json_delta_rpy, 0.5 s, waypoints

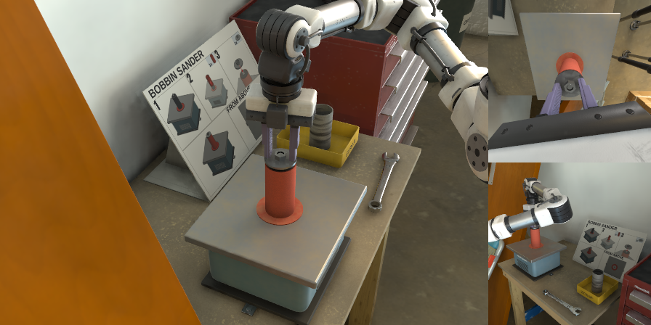R 591 103 288, 0 0 -100, -97 -25 0, 33. Base. Camera 250 823 877, 40 -69 -61, -88 -48 -3

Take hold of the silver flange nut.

{"arm": {"position": {"x": 0.5, "y": -0.2, "z": -0.4}, "rotation": {"roll": 0.1, "pitch": 0.0, "yaw": 62.7}}, "base": {"forward": -0.5, "left": 0.2, "turn_left": 0.0}}
